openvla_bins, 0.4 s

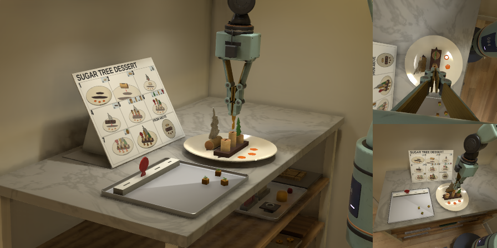R 152 -50 1966, -4 96 26, 88 16 -45, 1. Base. Camera 608, 4 -96 -26

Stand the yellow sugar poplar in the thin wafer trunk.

128 133 131 128 128 128 0 128 128 128
